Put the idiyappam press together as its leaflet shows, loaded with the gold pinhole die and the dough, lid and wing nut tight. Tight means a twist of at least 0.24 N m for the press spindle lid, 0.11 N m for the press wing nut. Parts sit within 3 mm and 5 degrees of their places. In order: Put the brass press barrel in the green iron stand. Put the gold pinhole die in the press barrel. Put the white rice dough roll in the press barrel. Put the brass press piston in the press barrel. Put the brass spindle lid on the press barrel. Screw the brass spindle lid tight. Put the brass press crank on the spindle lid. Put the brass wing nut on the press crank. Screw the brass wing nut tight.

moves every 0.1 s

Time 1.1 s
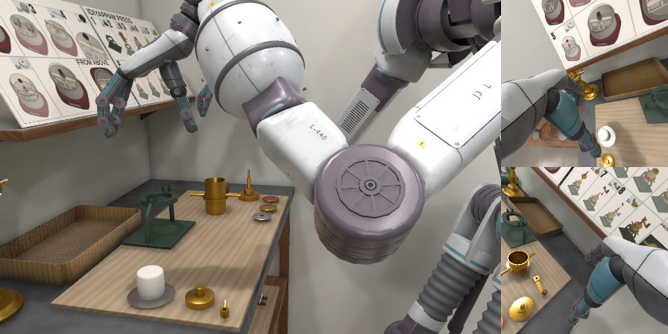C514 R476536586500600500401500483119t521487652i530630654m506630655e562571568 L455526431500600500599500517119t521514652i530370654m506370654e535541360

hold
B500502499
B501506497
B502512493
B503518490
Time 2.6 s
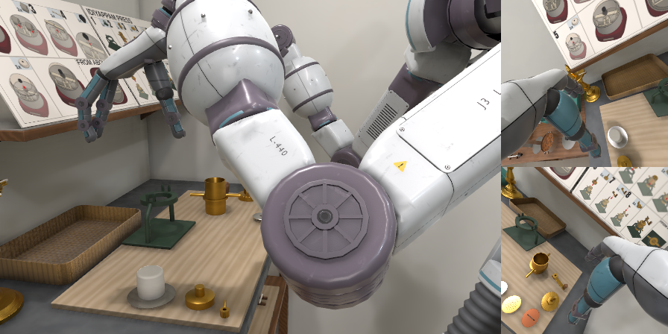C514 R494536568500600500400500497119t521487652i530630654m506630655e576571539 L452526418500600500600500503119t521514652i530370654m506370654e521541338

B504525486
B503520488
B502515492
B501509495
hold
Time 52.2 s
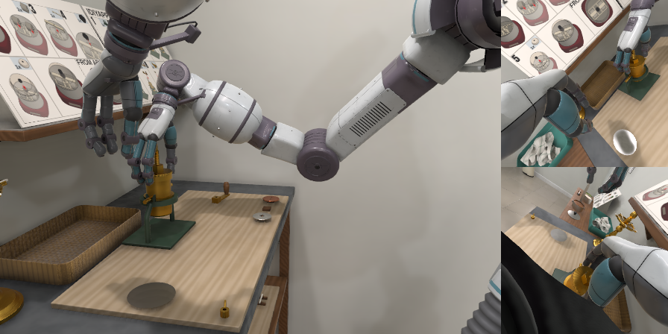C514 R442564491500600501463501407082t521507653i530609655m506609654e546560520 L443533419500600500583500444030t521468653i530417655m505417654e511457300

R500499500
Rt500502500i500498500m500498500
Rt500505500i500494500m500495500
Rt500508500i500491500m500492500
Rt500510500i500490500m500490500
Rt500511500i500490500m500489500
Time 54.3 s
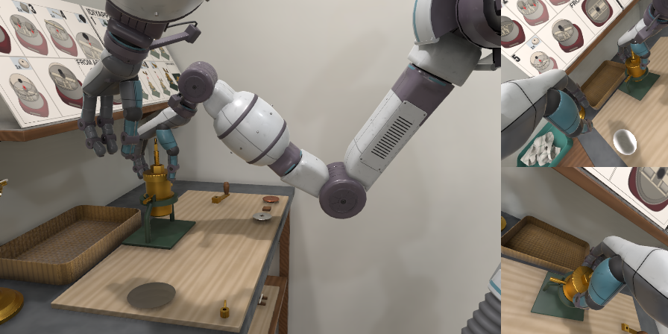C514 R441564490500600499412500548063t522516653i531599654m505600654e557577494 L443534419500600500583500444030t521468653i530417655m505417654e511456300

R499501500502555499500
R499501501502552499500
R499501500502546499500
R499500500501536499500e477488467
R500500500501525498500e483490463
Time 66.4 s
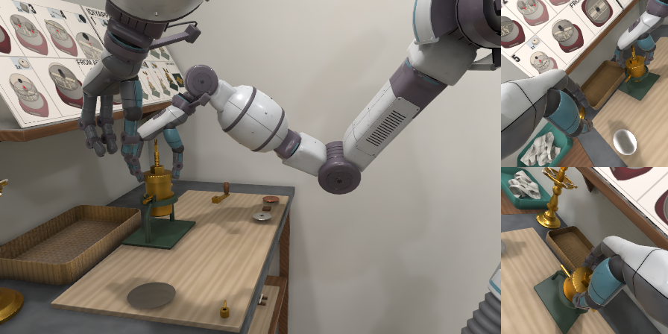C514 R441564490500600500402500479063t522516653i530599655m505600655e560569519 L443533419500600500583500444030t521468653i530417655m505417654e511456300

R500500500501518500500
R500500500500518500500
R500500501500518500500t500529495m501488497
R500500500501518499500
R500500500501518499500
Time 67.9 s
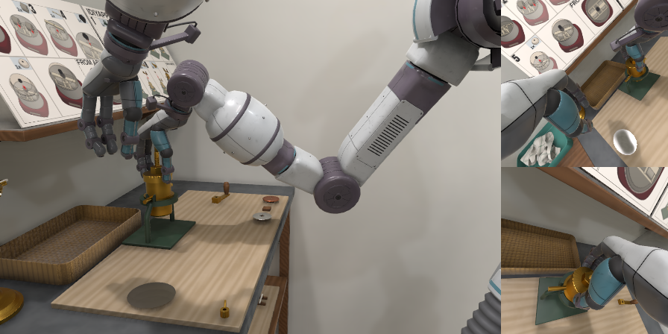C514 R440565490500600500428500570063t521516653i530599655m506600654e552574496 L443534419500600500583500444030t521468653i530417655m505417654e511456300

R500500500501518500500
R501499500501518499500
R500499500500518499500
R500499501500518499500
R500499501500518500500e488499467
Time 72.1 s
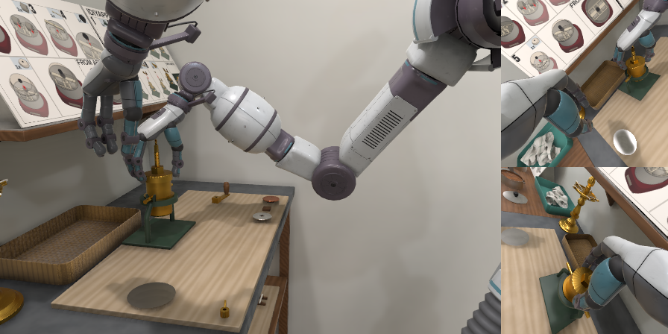C514 R441564490500600500415500448066t521513654i530599655m506599655e555570512 L443534419500600500583500444030t521468653i530417655m505417654e511456300

Rt501516498i500492499m500497498
Rt502527496i500486498m500494498
R500500500500504500500t502529495i500483497m500491498
R500500499500513500500t501529495i500479497m501488498
R499500499500519500500
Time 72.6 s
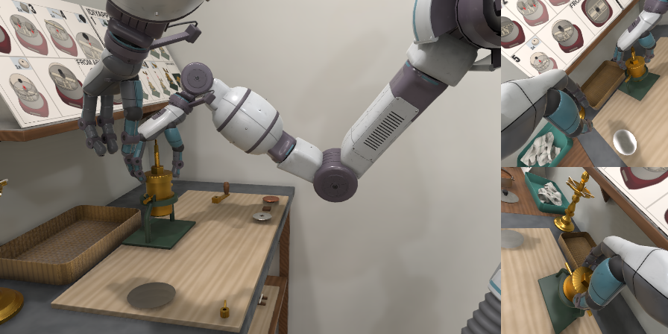C514 R442564490500600500409500458063t520516653i530599655m506600654e556571510 L443533419500600500583500444030t521468653i530417655m505417654e511456300

R499499499500519501500
R500499500501518501500t503529495m500488498
R500500500501518500500e502507484
R500500500500519500500
R500500499500519500500
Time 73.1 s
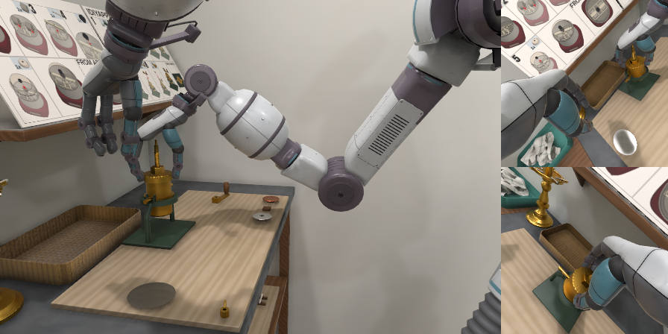C514 R441564490500600499400500490063t520516653i531599655m506600655e558575503 L443533419500600500583500444030t521468653i530417655m505417654e511456300

R500500500501518500500
R500500500501518500500t504530495
R500500500501518500500
R500500500501518500500
R500500500501518500500
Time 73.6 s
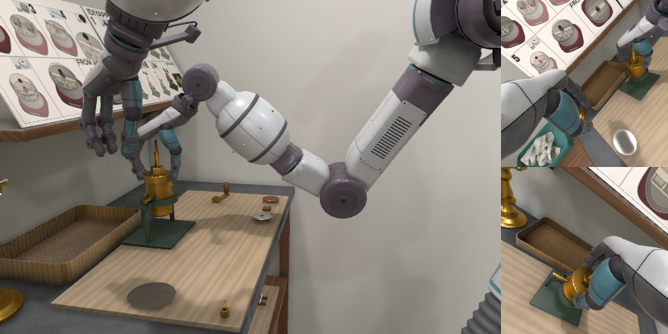C514 R441564490500600500403500522063t521516653i531599655m506600655e558577496 L443534419500600500583500444030t521468653i530417655m505417654e511456300

R500500500501518500500e496500490
R500500499501518500500e496498501
R500500500500518500500e495497504
R500500500500518500500
R500500500501518500500e493497494
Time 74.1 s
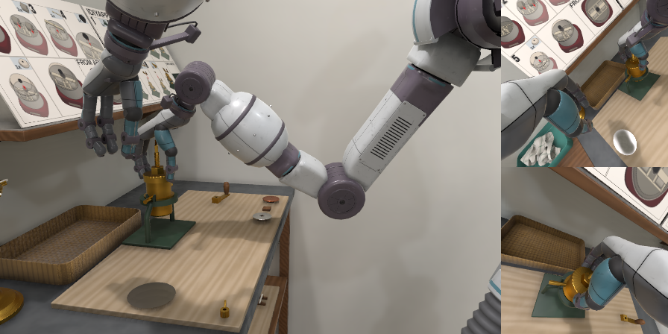C514 R441564490500600499415500552063t521516653i531599655m506600655e555577493 L443534419500600500583500444030t521468653i530417655m505417654e511457300

R500500499501518500500e492494502
R500500500501519500500e491493503
R500500500500519500500
R500499500500518499500t505529496i498480497
R500500499501518499500
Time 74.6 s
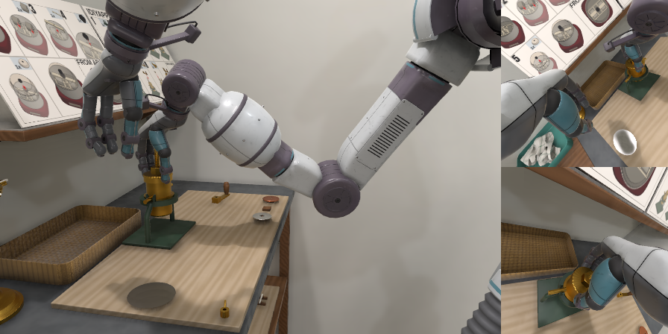C514 R440564490500600500436500577063t521516653i531599655m506600655e551575490 L443534419500600500583500444030t521468653i530417655m505417654e511456300

R500500500501518500500
R501500500501516500500
R501500500500512500500
R500500500500497500500
Rt507530495
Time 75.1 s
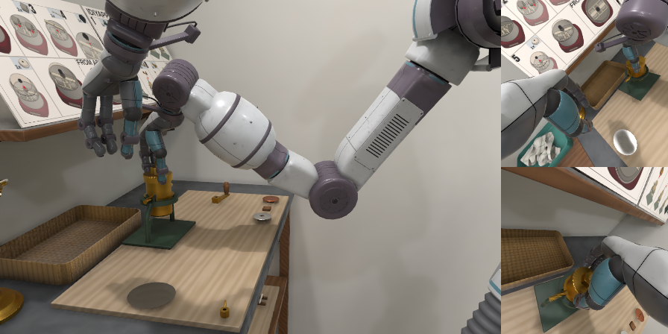C514 R440565490499600500446500584063t522515653i530599655m505599655e548574486 L443534419500600500583500444030t521468653i530417655m505417654e511456300

hold
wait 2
R500500499t502520498i499487499m501493499
Rt500505500i500497500m500498500
Rt500499500i500501500m500501500
hold
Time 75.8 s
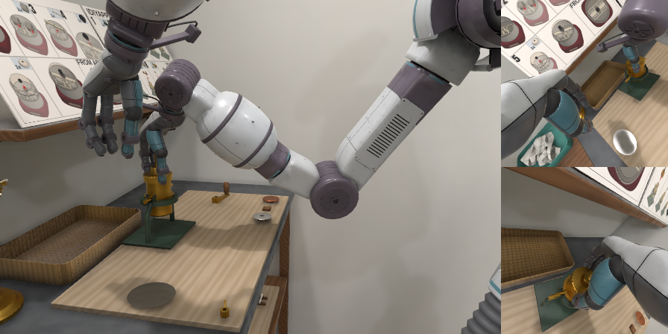C514 R440564490499600500445500584067t523514653i530601655m505601655e549574486 L443533419500600500583500444030t521468653i530417655m505417654e511456300

Rt501499500
R500497500i500501500m500501500
R500487500500501500500t501496500i500503500m500503500
R501477503500503500500t499494500i500507500m501507500
R507475513500507500500t499492500i500509500m501510500e489493496
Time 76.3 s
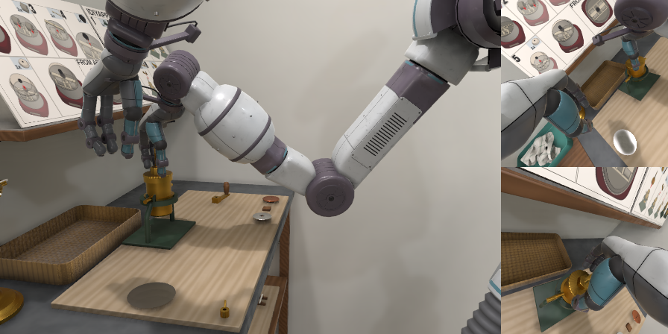C514 R441558491499600500448500585077t523509653i530606655m506606655e546573486 L443533419500600500583500444030t521468653i530417655m505417654e511456300

R514482527500513500500t498491500i500510500m500510500e494499479
R520496539500517500500t499490500i500510500m500510500e501505475
R523508546500519499500t499490500i500510500m500510500e507508483
R525515550501520499500t500490500i500510500m500510500e510508494
R525516551501521499500t500493499m500508499e509506499
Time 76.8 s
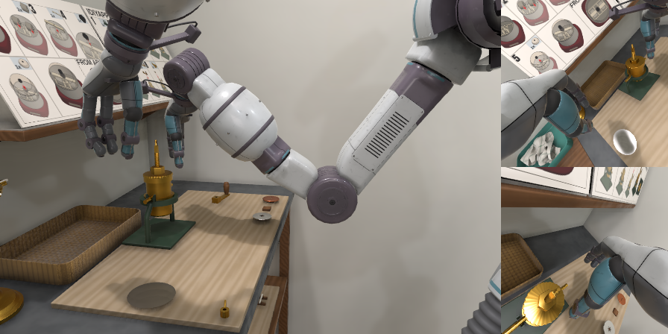C514 R451559513499600499477501597110t522493654i530624655m506623655e547574478 L443533419500600500583500444030t521468653i530417655m505417654e511457300

R525516551501521499500m500504499e508504502
R525516550501521499500t500499500i500501500e507504504
R525515549502520499500e505503505
R525515549502520499500e504502506
R525515550501521500500e502500508
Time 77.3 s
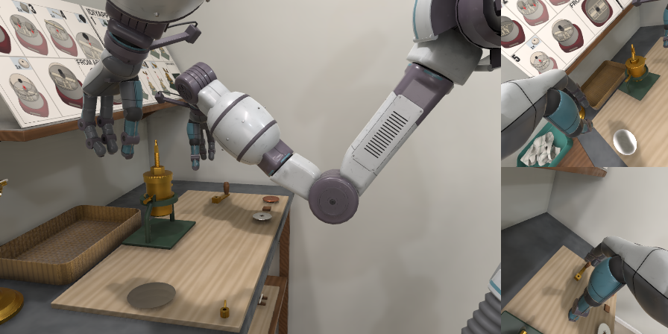C514 R464567538499600499513501599114t521491653i530626655m506625654e550576480 L443533419500600500583500444030t521468653i530417655m505417654e511457300

R524515551501521500500e500498510
R523515548501522499500e495496506
R520517542501522499500e492494502
R516525532501515499500e500500501
R513533524
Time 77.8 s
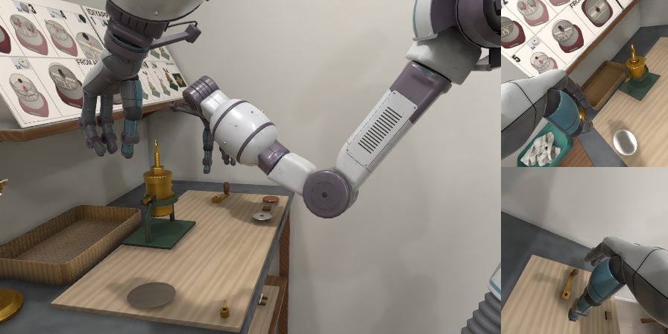C514 R473577559500600499544501590114t522491653i530626655m506625654e548574482 L443534419500600500583500444030t521468653i530417655m505417654e511456300

R508533514
R503526507
R500514501
R501506500501501500500
hold
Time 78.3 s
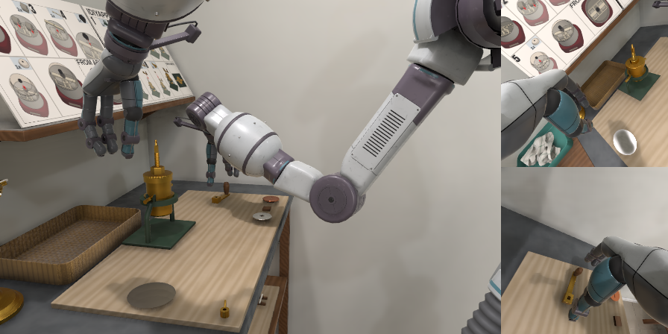C514 R475586562500600500545500589114t522491653i530626655m506625654e553577482 L443533419500600500583500444030t521468653i530417655m505417654e511456300

hold
R500510502i500501500m500498500
R500520503t500504500i500498500m500495500
R500528502
R500529501i500499499
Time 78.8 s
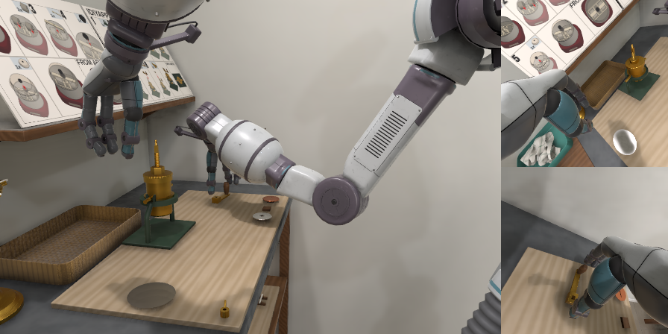C514 R475594563500600500545500589104t522495654i529619657m506621654e554578481 L443534419500600500583500444030t521468653i530417655m505417654e511456300

R500525500i500503498
R500519499i500507498
R500510499t500507501i500504499m500497500
Rt500517502i500497501m500493500
Rt501527501i500488502m500491500
